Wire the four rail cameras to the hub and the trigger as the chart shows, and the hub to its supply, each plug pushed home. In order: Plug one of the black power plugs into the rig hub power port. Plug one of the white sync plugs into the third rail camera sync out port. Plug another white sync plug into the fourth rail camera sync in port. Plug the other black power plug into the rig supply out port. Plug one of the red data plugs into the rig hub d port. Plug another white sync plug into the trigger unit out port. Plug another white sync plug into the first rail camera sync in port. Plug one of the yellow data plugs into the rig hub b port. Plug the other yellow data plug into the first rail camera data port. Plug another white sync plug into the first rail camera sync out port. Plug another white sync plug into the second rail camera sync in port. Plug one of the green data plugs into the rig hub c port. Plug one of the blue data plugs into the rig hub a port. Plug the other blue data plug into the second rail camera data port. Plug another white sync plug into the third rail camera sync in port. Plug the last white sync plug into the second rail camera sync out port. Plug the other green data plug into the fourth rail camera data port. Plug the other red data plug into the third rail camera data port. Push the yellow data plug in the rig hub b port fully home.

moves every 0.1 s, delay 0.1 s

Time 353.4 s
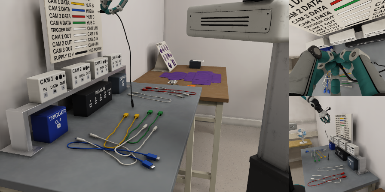C517 R461491510438578496578562504012t500487642i508497641m511509643r489509643l492497641e561384454

hold
hold
hold
hold
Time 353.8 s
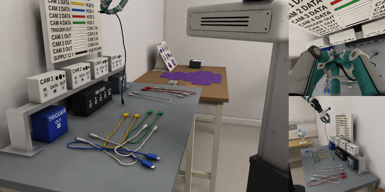C517 R461491510438578496578562504012t500487642i508497641m511509643r489509643l492497641e561384454

R502499499
hold
hold
hold
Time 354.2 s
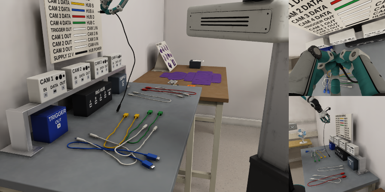C517 R461491510438578496578562504012t500487642i508497641m511509643r489509643l492497641e561384454

hold
hold
R506514503i496502497l504502498
R510530507t500502499i497501498m492495495r508495495l503501498
